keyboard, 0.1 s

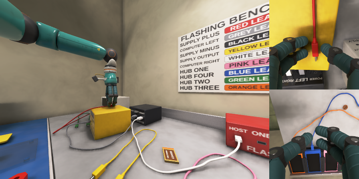R 481 -48 -143, 0 100 0, -69 0 72, 4, tips 0 -11 146, 12 10 147, -12 10 147. L -121 67 446, 0 100 0, -53 0 85, 19, tips 0 19 145, 12 -17 146, -12 -17 146. Base. Head 36 0. Camera 185, 0 0 100, 100 0 0

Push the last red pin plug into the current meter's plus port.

L> f1
